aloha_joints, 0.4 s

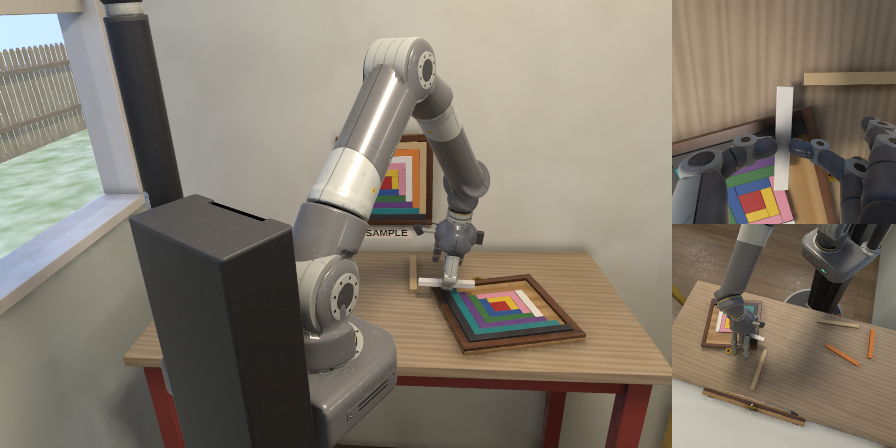R joints -6 39 -2 102 2 48 -49, 606 85 913, -2 14 -99, 87 50 5, 12, tips 0 -20 158, 30 106 171, 0 15 161, -30 105 171. Torso joints 805. Base. Camera -383 -481 1573, 66 63 -40, 67 -74 -6
[-0.106, 0.684, -0.032, 1.772, 0.039, 0.832, -0.859, 0.08, 0.000, -0.020, 0.158, 0.030, 0.106, 0.171, 0.000, 0.015, 0.161, -0.030, 0.105, 0.171, 0.805, 0.000, 0.000, 0.000]

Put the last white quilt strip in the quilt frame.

[0.041, 0.846, 0.007, 1.469, -0.114, 1.043, -1.192, 0.00, 0.000, -0.017, 0.157, 0.030, 0.105, 0.171, 0.000, 0.011, 0.159, -0.030, 0.105, 0.171, 0.805, 0.000, 0.000, 0.000]
